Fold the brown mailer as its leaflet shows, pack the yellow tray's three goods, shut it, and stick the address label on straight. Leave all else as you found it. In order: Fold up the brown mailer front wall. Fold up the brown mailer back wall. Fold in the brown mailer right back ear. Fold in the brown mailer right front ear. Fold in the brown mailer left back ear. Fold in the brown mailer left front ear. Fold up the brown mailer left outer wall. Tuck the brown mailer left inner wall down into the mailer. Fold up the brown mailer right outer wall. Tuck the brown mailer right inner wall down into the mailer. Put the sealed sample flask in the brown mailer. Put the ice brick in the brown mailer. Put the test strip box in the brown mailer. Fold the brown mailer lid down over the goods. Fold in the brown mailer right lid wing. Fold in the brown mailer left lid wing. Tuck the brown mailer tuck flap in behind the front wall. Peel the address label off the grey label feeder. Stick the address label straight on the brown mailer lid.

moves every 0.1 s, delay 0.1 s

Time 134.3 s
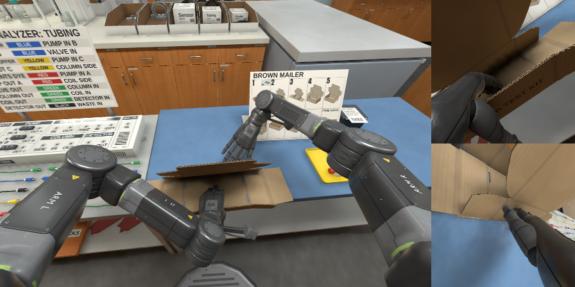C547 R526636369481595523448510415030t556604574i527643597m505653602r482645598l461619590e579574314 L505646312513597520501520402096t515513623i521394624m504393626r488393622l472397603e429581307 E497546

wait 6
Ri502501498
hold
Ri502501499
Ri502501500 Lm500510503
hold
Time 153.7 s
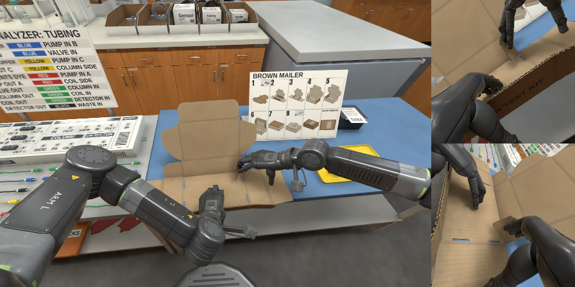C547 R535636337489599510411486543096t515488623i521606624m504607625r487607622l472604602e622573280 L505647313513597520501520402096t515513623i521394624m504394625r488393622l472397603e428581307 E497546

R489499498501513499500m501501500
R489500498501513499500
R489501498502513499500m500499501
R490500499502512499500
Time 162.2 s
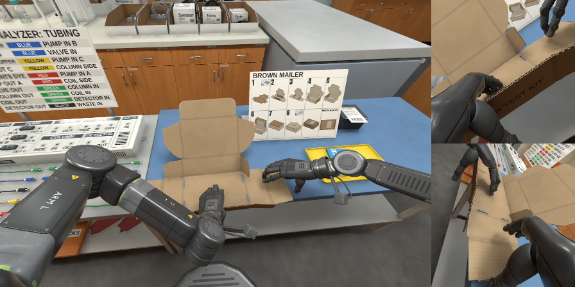C547 R560638329482598509406480528096t515488623i521604625m504606626r487607622l472604602e632564263 L505646313513597520502520402096t515513623i521394624m504394625r488393622l472397603e428581307 E497546

R521505479498491502500
R517504477499492502500
R511504474499493503500
R506504472499494502500
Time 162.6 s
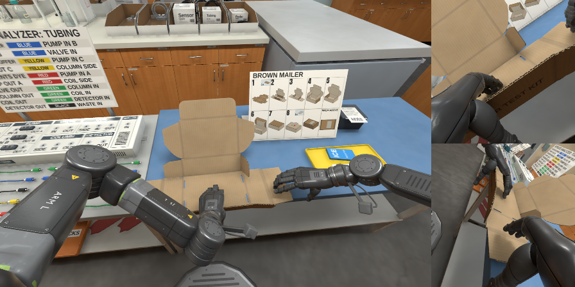C547 R568640320478597506404477517096t515488623i521604625m504606626r487607622l472604602e635562257 L505646313513597520502520402096t515513623i521394624m504393625r488393622l472397603e428581307 E497546

R503504470499495502500
R503505470499496501500
R502505470500497501500
R500505470500497501500
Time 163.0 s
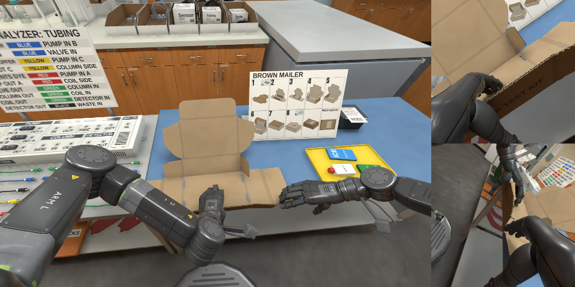C547 R570642308475597504404475511096t515488623i521604625m504606626r487607622l472604602e636558251 L505646313513597520502520402096t515513623i521394624m504393625r488393622l472397603e428581307 E497546

R496503471500498502500
R489502475499498501500
R479502482
R471503490500499500500
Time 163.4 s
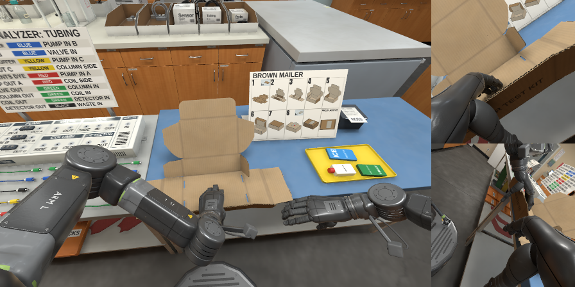C547 R567643297474596503404473508096t515488623i521604625m504606626r487607622l472604602e637555248 L505646313513597520502520402096t515513623i521394624m504393625r488393622l472397603e428581307 E497546

R467506497
R470507501
R482505502
R493501502
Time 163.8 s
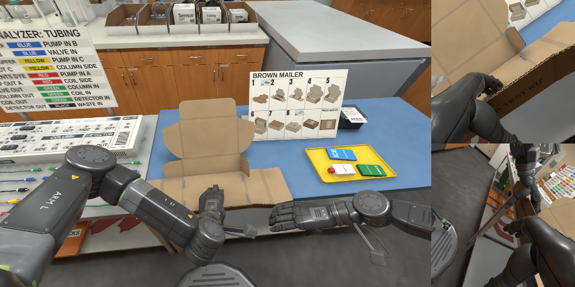C547 R556645295473596503404473508096t515488623i521604625m504606626r487607622l472604602e636560252 L505646313513597520502520402096t515513623i521394624m504393625r488393622l472397603e428581307 E497546

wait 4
Lm500513502
hold
hold
Lm500513503
hold
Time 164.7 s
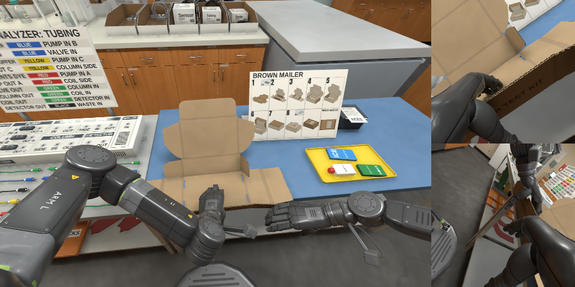C547 R555645295473596503404473508096t515488623i521604625m504606626r487607622l472604602e636560252 L505646313513597520501520402096t515513623i521394624m504393625r488393622l472397603e428581307 E497546

hold
hold
hold
hold
hold
Lm501514504
hold
hold
hold
hold
hold
hold
hold
hold
hold
Lm500514502
hold
hold
hold
hold
Lm501513503
hold
hold
hold
hold
hold
hold
hold
hold
Lm500513503
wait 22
R498499506
R498499511
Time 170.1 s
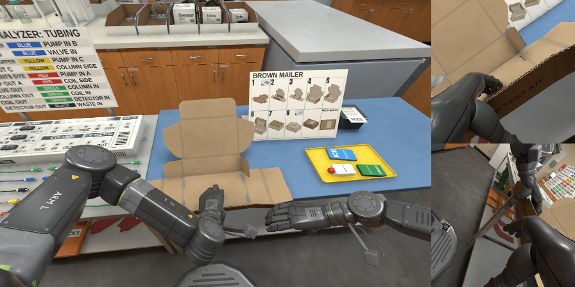C547 R555645295473596503404473508096t515488623i521604625m504606626r487607622l472604602e636560252 L505646313513597520501520402096t515513623i521394624m504393625r488393622l472397603e428581307 E497546

R497498515 Lm501514503
R498497516500500499500
R497495516
R497495516500500499500
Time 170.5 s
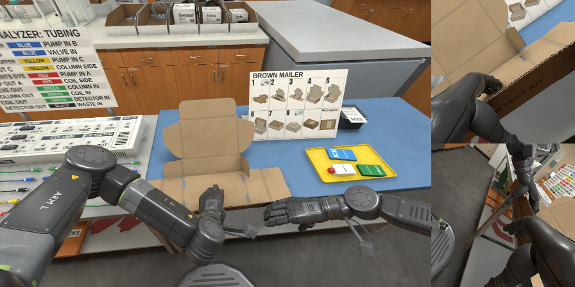C547 R555644300474596503404474507096t515488623i521604625m504606626r487607622l472604602e635563255 L505646313513597520501520402096t515513623i521394624m504393625r488393622l472397603e428581307 E497546

R497495515499500499500e498501509
R498496516499500498500
R498496516
R499496516500500498500l499500500
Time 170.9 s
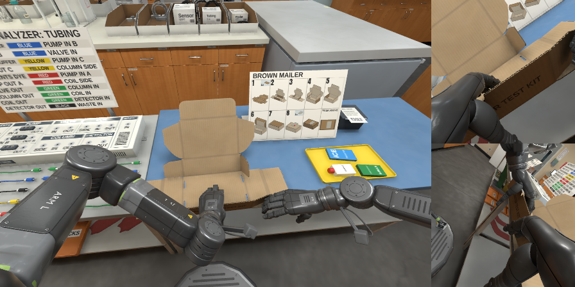C547 R554643306475597502403475507096t515488623i521604625m504606626r487607622l473604602e634564258 L505647313513597520502520402096t515513623i521394624m504394625r488393622l472397603e428581307 E497546

R499496516
R498496516500499498500
R497496517500499498500
R497495518500499498500l498500500
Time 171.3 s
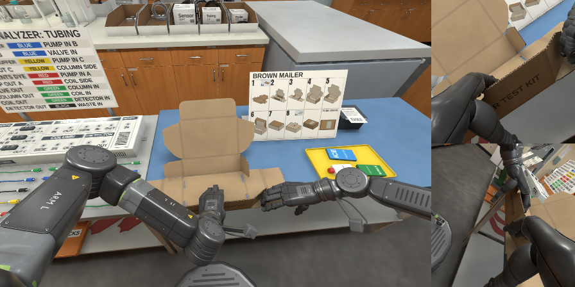C547 R554642311478597502403477506096t515488623i521604625m504606626r487607622l473603603e633565262 L505647313513597520502520402096t515513623i521394624m504394625r488393622l472397603e428581307 E497546

R496495517500499498500
R496496517
R496497516499498499500l499501499 Lm500513503
R496498516499498499500l500501500
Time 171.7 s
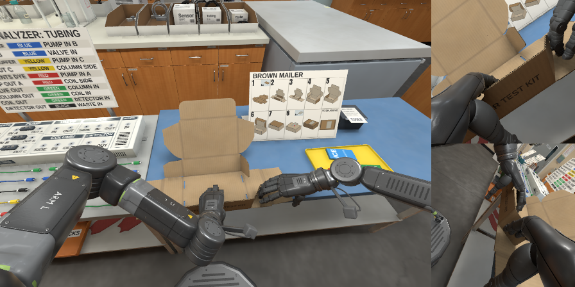C547 R553640318480598502402480505096t515488623i521604625m504606626r488606622l471603603e631567266 L505647313513597520502520402096t515513623i521394624m504394625r488393622l472397603e428581307 E497546

R494497516500498499500
R493497515500499498500
R492496515500498498500l501500500
R492496514
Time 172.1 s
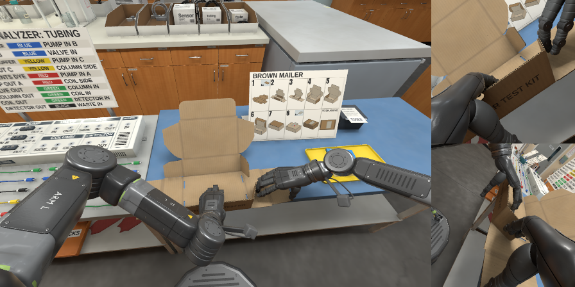C547 R551639323481598501402481503096t515488623i521604625m504606626r487607622l472604603e628569271 L505647313513597520502520402096t515513623i521394624m504394625r488393622l472397603e428581307 E497546

R490495512500498499500
R489494510500498498500
R488495507500496497500m499501499e493499514
R487496503500495497500e493498514
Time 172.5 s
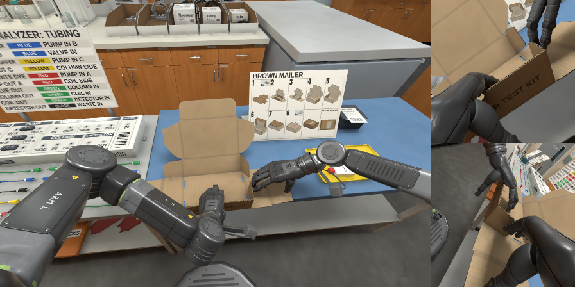C547 R548637327483598501401483500096t515488623i521604625m504606626r487607622l472604602e626570275 L505647313513597520501520402096t515513623i521394624m504394625r488393622l472397603e428581307 E497546

R485496503500495497500
R484497502500495497500
R484497502500495498500
R484498501500494498500
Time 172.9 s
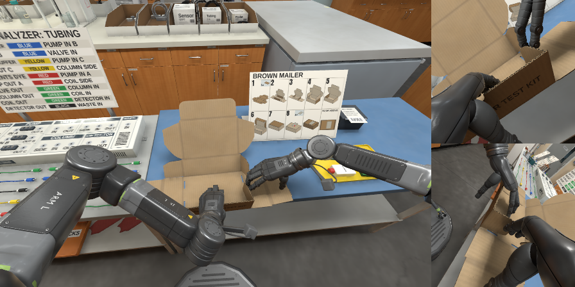C547 R542636328487599500401487492096t515488623i521604625m504606625r487607622l472604602e623571281 L505647313513597520501520402096t515513623i521394624m504394625r488393622l472397603e428582307 E497546

R485499499500494499500
R486500498500494499500i500503499
R487501495500494500500
R489501494500495500500i500504499
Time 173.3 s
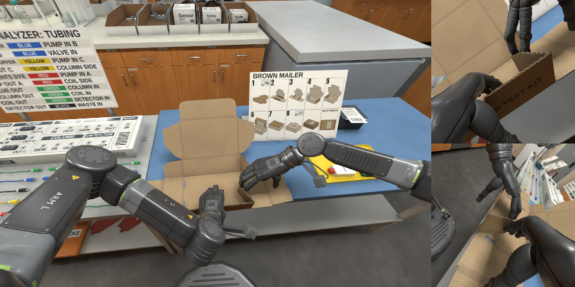C547 R537636327489599499402489484096t515488623i521604625m503607625r487607622l472604602e619572285 L505647313513597520501520402096t515513623i521394624m504394625r488393622l472397603e428582307 E497546

R492501496500497500500
R496500499
hold
hold
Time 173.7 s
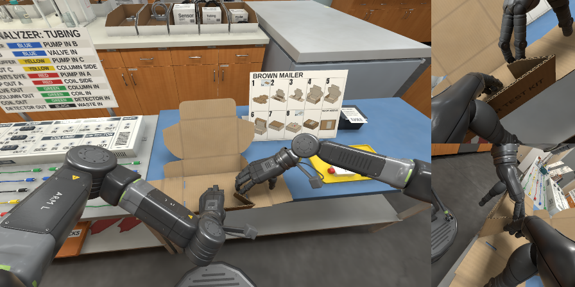C547 R534636325489599499403488481096t515488623i521605624m503607625r487607622l472604602e619573286 L505647313513597520501520402096t515513623i521394624m504394625r488393622l472397603e428582307 E497546

hold
Ri501503499
hold
hold
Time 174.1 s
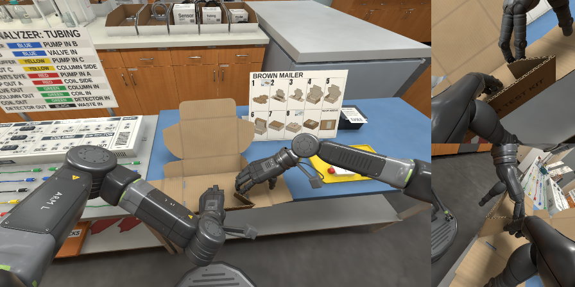C547 R535636325488599499403488481096t515488623i521606624m503607625r487607622l472604602e619573286 L505647313513597520501520402096t515513623i521394624m504394625r488393622l472397603e428582307 E497546

hold
hold
hold
Ri500501500
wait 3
Ri499500500
hold
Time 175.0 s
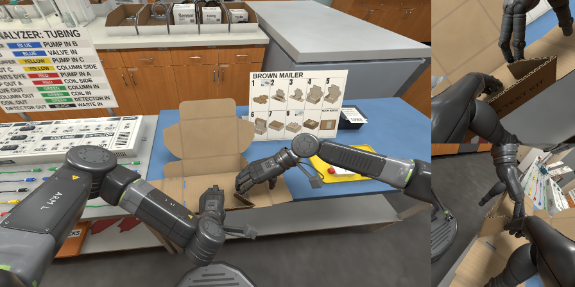C547 R535636325488599499403488481096t515488623i521607624m503607625r487607622l472604602e619573286 L505647313513597520501520402096t515513623i521394624m504394625r488393622l472397603e428582307 E497546

Ri500499500
hold
hold
hold
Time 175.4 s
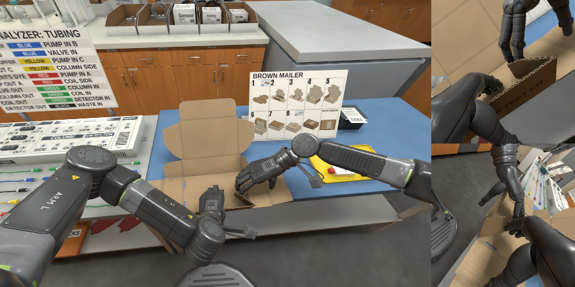C547 R535636325488599499403488481096t515488623i521606624m503607625r487607622l472604602e619573286 L505647313513597520501520402096t515513623i521394624m504394625r488393622l472397603e428582307 E497546

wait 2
Ri501500500
Lm500512503
Ri501499500
Ri500498501
Ri500496501
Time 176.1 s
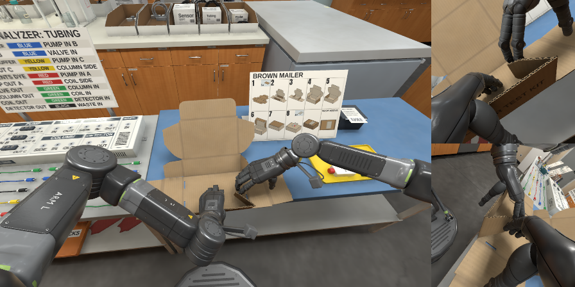C547 R535636325488599499403488481096t515488623i521604624m503607625r487607622l472604602e619573286 L505647313513597520501520402096t515513623i521394624m504394625r488393622l472397603e428582307 E497546

Ri500495502
Ri500497501
Ri500497501
Ri500499500
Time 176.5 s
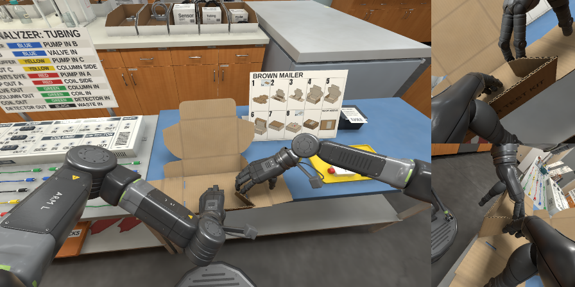C547 R535636325488599499403488481096t515488623i521600626m503607625r487607622l472604602e619573286 L505647313513597520501520402096t515513623i521394624m504394625r488393622l472397603e428582307 E497546

hold
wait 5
Ri500499500
hold
hold
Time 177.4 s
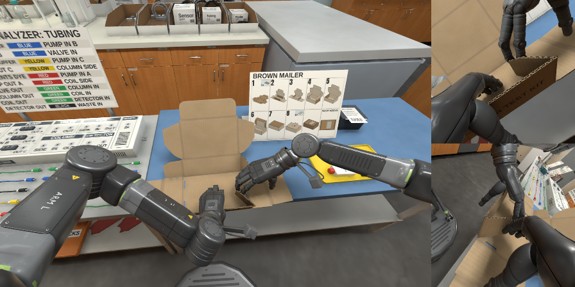C547 R535636325488599499403488481096t515488623i521598626m503607625r487607622l472604602e619573286 L505647313513597520501520402096t515513623i521394624m504394625r488393622l472397603e428582307 E497546

hold
hold
Ri500499500
hold
hold
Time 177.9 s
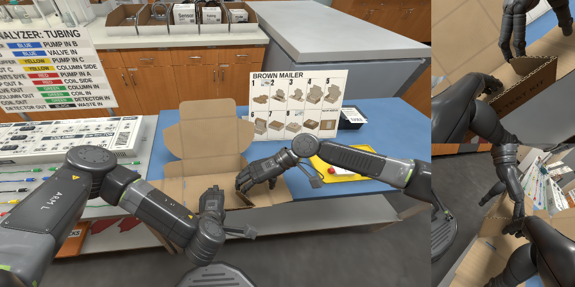C547 R535636325488599499403488481096t515488623i521596626m503607625r487607622l472604602e619573286 L505647313513597520501520402096t515513623i521394624m504394625r488393622l472397603e428582307 E497546

hold
Ri500500501
Ri500499501
Lm501512503
hold
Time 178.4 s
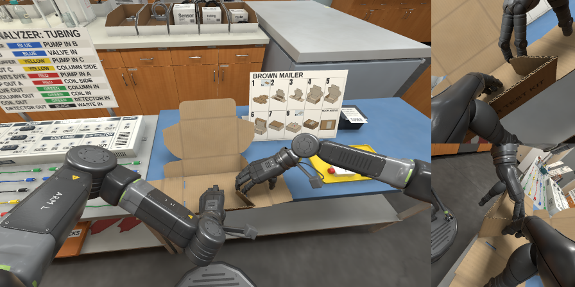C547 R535636325488599499403488481096t515488623i520595627m503607625r487607622l472604602e619573286 L505647313513597520501520402096t515513623i521394624m504394625r488393622l472397603e428582307 E497546

Ri500502499
Ri501506499
Ri501509498
Ri501509498
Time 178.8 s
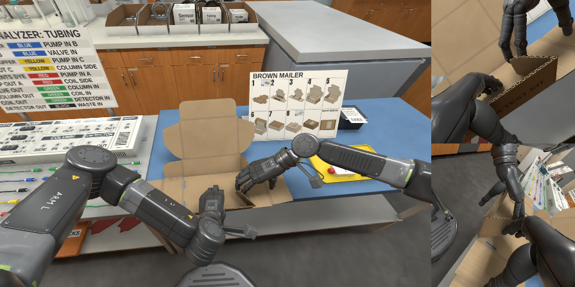C547 R535636325489599499403488481096t515488623i521599626m503607625r487607622l472604602e619573286 L505647313513597520502520402096t515513623i521394624m504394625r488393622l472397603e428582307 E497546

Ri500508497
Ri500507497
Lm500512503
Ri501506498
hold
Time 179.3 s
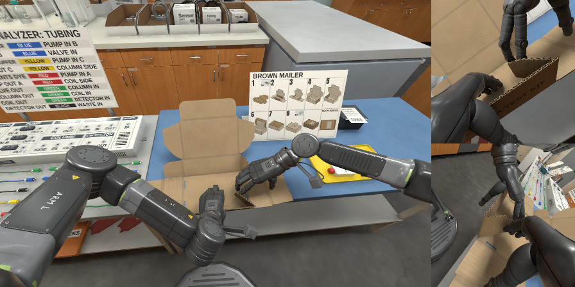C547 R535636325489599499403489481096t515488623i521604625m503607625r487607622l472604602e619573286 L505647313513597520502520402096t515513623i521394624m504394625r488393622l472397603e428582307 E497546

Ri501506498
hold
Ri500502499
Ri500501500
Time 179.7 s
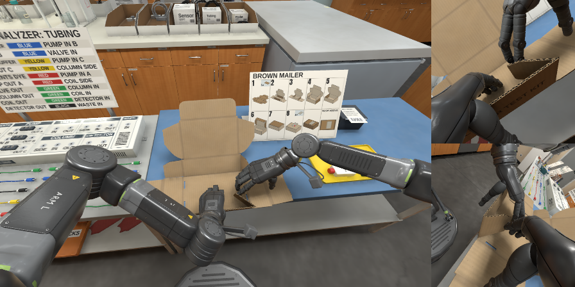C547 R535636325489599499403488481096t515488623i521609623m503607625r487607622l472604602e619573286 L505647313513597520501520402096t515513623i521394624m504394625r488393622l472397603e428582307 E497546

hold
Ri500500499
Ri500499500
R501497502
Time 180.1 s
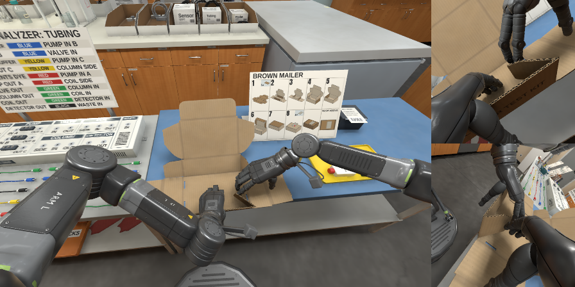C547 R535636325488599499403488481096t515488623i521608623m503607625r487607622l472604602e619573286 L505647313513597520501520402096t515513623i521394624m504394625r488393622l472397603e428582307 E497546

R504492505500501498500i500497501
R506487508500502497500
R506485509500502496500
R504484508500502497500t500502501i500495502m501497501r500498500l500499501
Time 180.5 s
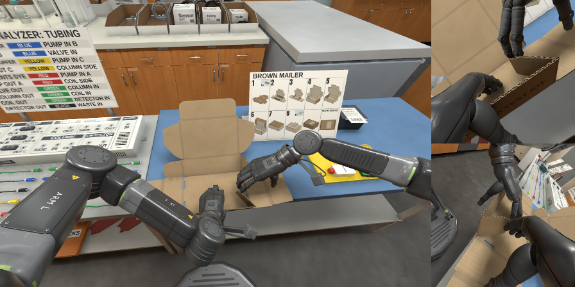C547 R537633327491600499402491482096t515488623i521605624m503607625r487607622l472604602e619570286 L505647313513597520501520402096t515513623i521394624m504393625r488393622l472397603e428582307 E497546

R500482506501503497500i500498502
R497482504500504497500t500504501i500497501m500495500r500495500l500497502
R495482503500504498500t500509502i500496501m500499500
R494482503500503498500t500516503i500492501m500498500r500495500l500497502
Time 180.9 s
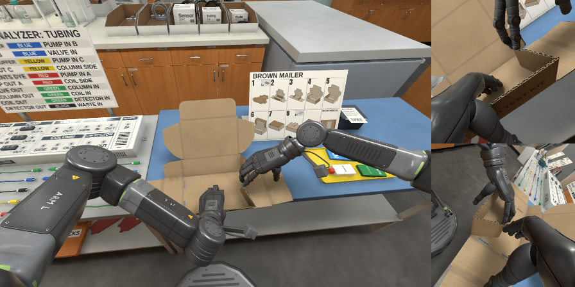C547 R537627329494600500401495486096t515490624i521601626m504603626r487604622l472603603e620568287 L505647313513597520501520402096t515513623i521394624m504393625r488393622l472397603e428582307 E497546

R493483503500503498500t500526503i500489501m500496501e499490506
R491486502500503498500t500499499i500506498m500495500r500497500l500498501 L498507499e496498501
R490492502r500498500 L498499500e495493502
R489496503500502500500t500489497m500496499r500496500l500498501 L497487500m500513503e492486503
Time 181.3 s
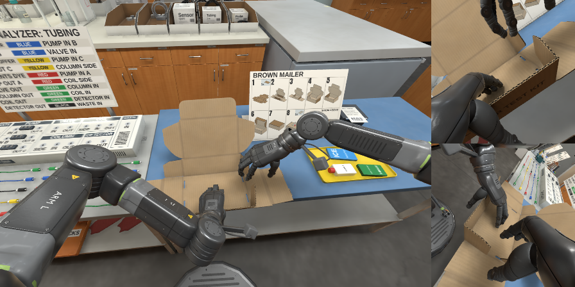C547 R534619329497600500400497491073t515506626i520590628m504598626r487599622l473599605e619564289 L505646313513597519501519402096t515513623i521394624m505393626r488393622l472397603e428580307 E497546

R487500503500502501500m500497500l500497501 L495473500e489481504
R485499502500503501500t500503500i501500498m500495500r500495500l500497501 L491462500497502500500m500502500e486474505
R483499502500503500500i501497498m500496500 L488460500497507503500m500491498e482466505
R484498502500503500500t500505500i500508498m500495500r500495500l500495502 L485462500497512506500m500489497e477461503
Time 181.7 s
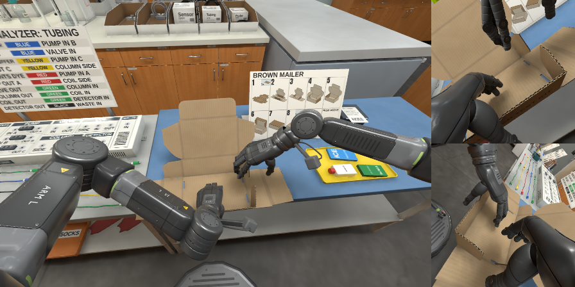C547 R529619330496600500400496494079t515500624i521595627m504594625r487594622l473596606e616564291 L502636312513598515499515401096t515513623i521394624m504404628r488393622l472397603e423571308 E497546

R485499502t500504500i500505499m500499500r500498500l500497502 L480464500496515507500e471458499
R486499501500503501500t500513500i500497501m500497500r500498500 L476469500496516508500m500496499e466458494
R486500501t500502500i500494500m500496500r500497500l500496501 L473475499497516508500e463462489
R486498501501503501500t500503500i500496498m500495500r500495500l500493501 L470482499498517506500e458468482
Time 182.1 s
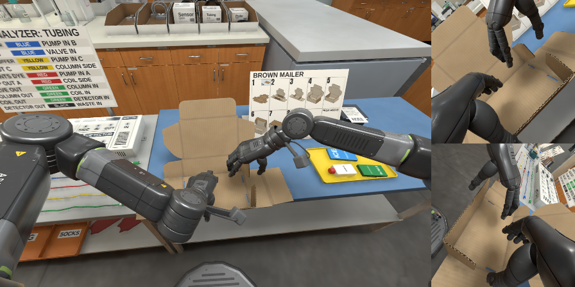C547 R524619331496600500400496498068t515509625i521593628m504590625r488591622l473592608e613565294 L495623312505600508478509403096t515512623i521394624m504394625r488393622l472397603e411555306 E497546

R486500499500503500500t499500500m500495500r500495500 L465491500498518504500e449476473
R486500499500503500500t500502500i500494499m500495500r500495500 L461496502498518501500e443480463
R485500499t500501500i501500500m500499500r500498500 L457496504499518500500
R485503499501502500500t501511499i500495500m500497499r500498500 L456497506500517500500
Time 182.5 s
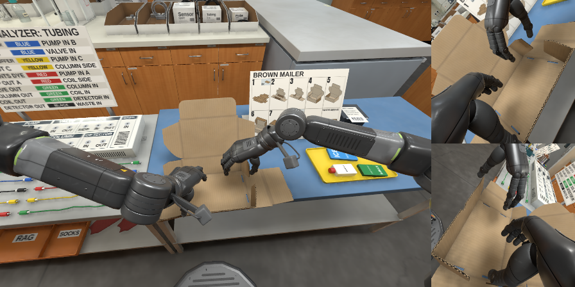C547 R519619332496600500400496501062t515510625i521589625m504584625r488585622l473586609e610565297 L481619312502600505455505411096t515512623i521394624m504394625r488393622l472397603e390546293 E497546

R486505499t500500499i500499500m500499500 L457498507500517500500
R488509499500502500500t500499500i500496500 L459500509499517500500
R490511499t500497500i500499500 L460499510499517500500e472490455
R492512499500501500500t500498500i500496500 L462498511500517501500e477494460
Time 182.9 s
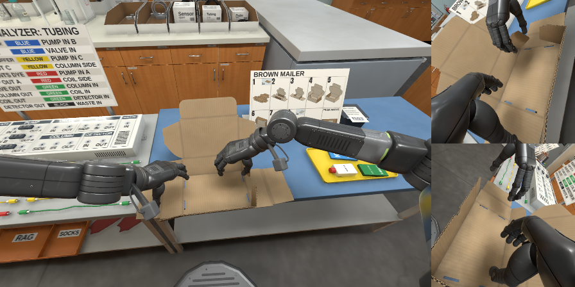C547 R514621332496600501400496504058t515512624i521587626m504583625r488583622l473586609e607567300 L465619315503600503436504424096t515512623i521394624m504394625r488393622l472397603e375541274 E497546

R495513499t500499500 L463498511500517501500e484494468
R498514499i500497500 L465500512500516501500e491492478
R499512499 L466499515500516501500e493498483
R500514498500501500500 L466501516499515501500e493509486
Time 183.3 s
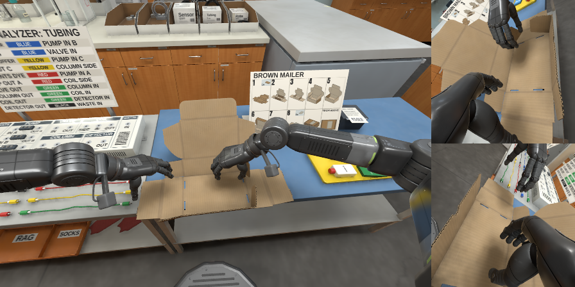C547 R512627332496600501400496504058t515511624i521583626m504583625r488583622l473586609e606570300 L450619320503600503421504439096t515512623i521394624m504394625r488393622l472397603e370539263 E497546

R500513499 L467502518499516501500e494516492
R500514500 L467504519499517501500
R500515500 L470507523499518502500
R501516498 L476510527499518502500
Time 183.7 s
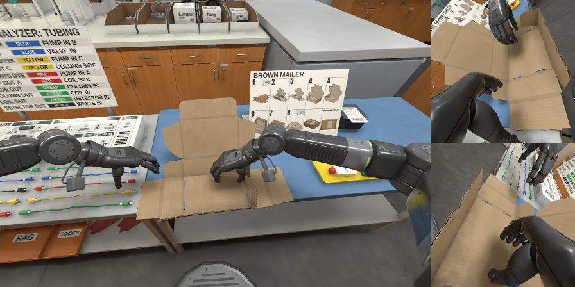C547 R512633332496600501400496505058t515511624i521583626m504583625r488583622l473586609e605573300 L436621327502600501410502458096t515512623i521394624m504394625r488393622l472397603e369545262 E497546

R501515499 L484514531498516502500
R501515499 L491519533496513502500
R500512499 L496519529496509502500
R500508499 L499516523497506502500
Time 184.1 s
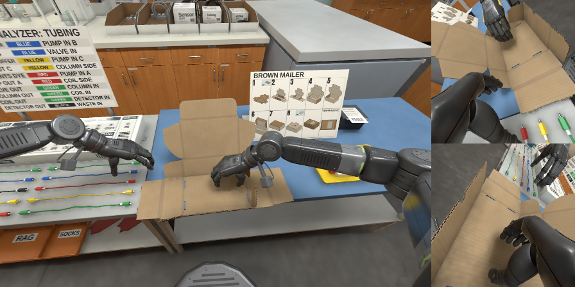C547 R511639331496600500400496505058t515511624i521583626m504583625r488583622l473586609e604576299 L430627339500600497403499477096t515512623i521394624m504394625r488393622l472397603e375549276 E497546

R501504499 L499509512499503501500
R501501498 L500503504
hold
L501499499
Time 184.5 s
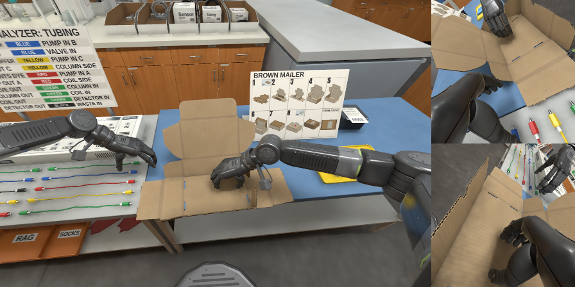C547 R511641331496600501400496505058t515511624i521583626m504583625r488583622l473586609e604576299 L429630343499600494402498481096t515512623i521394624m504394625r488393622l472397603e378551279 E497546

hold
hold
hold
R501499498
hold
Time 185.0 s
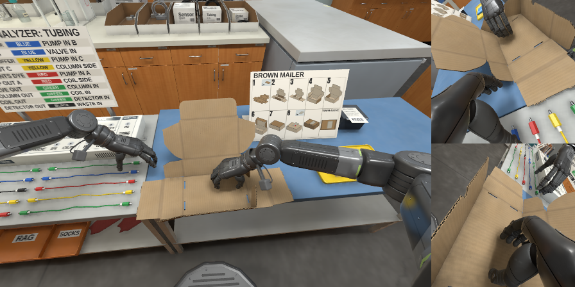C547 R511641331496600501400496505058t515511624i521583626m504583625r488583622l473586609e604576299 L430631343498600495402497480096t515512623i521394624m504394625r488393622l472397603e378551279 E497546

R502499498
hold
hold
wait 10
R500499500 L501499500e502497503
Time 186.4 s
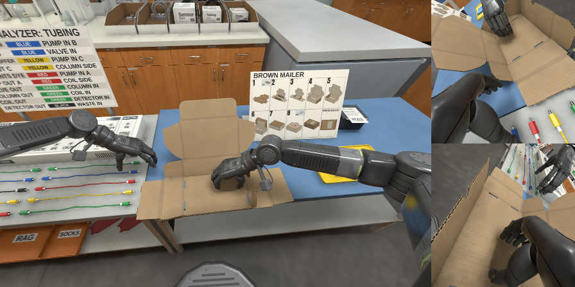C547 R512641331496600501400496505058t515511624i521583626m504583625r488583622l473586609e605576299 L430631343498600495402497480096t515512623i521394624m504394625r488393622l472397603e378551280 E497546

R500499502 L501499503 B497500500
R500499506 L501498506 B494500500
R500498508 L500499507 B491500500
R500498510 L500498509 B489500500
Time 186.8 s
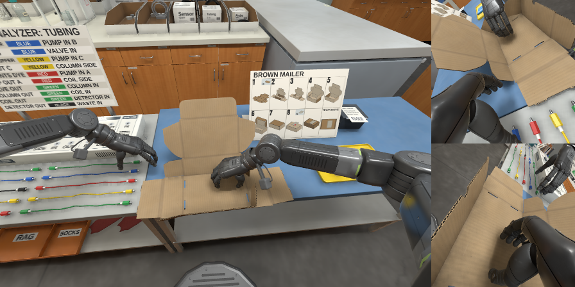C547 R512641332496600500400496505058t515511624i521583626m504583625r488583622l473586609e604576299 L430631345498600495402497480096t515512623i521394624m504394625r488393622l472397603e379551281 E497546

R500498512 L500499512 B486500500
R500499514 L500498514 B485500500
R500499514 L500499514 B486500500
R500500512 L500499512 B488500499
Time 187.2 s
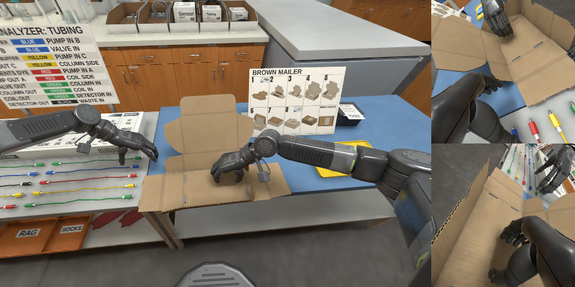C547 R511641338496600501400496505058t515511624i521583626m504583625r488583622l473586609e601577301 L429630351499600495402498480096t515512623i521394624m504394625r488393622l472397603e382552285 E497546

R500500511 L500500511 B490500499
R500499508 L500499509 B492500500
R500499505 B495500500
hold
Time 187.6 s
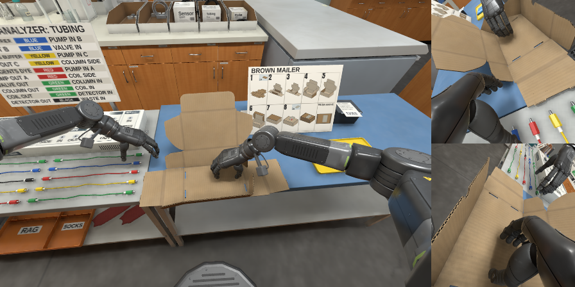C547 R511641342496600501400496505058t515511624i521583626m504583625r488583622l473586609e599577302 L429631355498600495402497480096t515512623i521394624m504394625r488393622l472397603e385553288 E497546

L501499499
R501499499 L501499500
hold
hold
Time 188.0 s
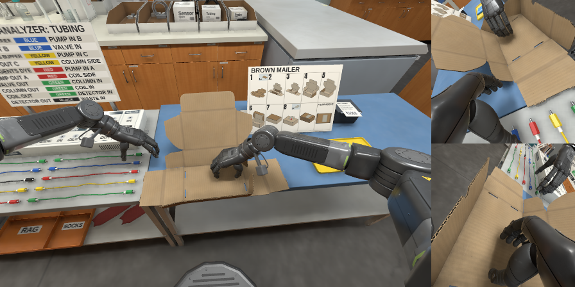C547 R511641342496600500400496505058t515511624i521583626m504583625r488583622l473586609e600577302 L429631354498600495402497480096t515512623i521394624m504394625r488393622l472397603e385553287 E497546

hold
hold
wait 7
R500500499
R500504499
